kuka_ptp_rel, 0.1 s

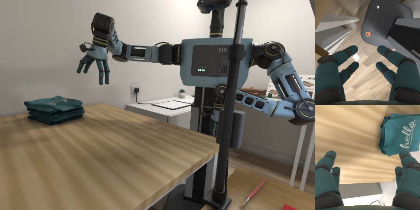R joints 88 95 -71 117 81 -113 113, 347 -494 1071, -3 -31 -95, -10 -94 31, 112, tips 19 -66 131, 19 66 131, -19 66 131, -19 -66 131. L joints 27 31 -87 139 30 -106 116, 167 54 807, 0 0 -100, -94 -34 0, 35, tips 19 26 131, 19 -26 131, -19 -25 131, -19 25 131. Torso joints 699. Base. Camera 987 20 1114, -93 -31 -21, -32 95 4

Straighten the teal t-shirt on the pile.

R: PTP_REL {A1 -0.02, A2 0.03, A3 0.01, A4 0.12, A5 0.04, A6 0.00, A7 0.10}
L: GRIP(34.7)
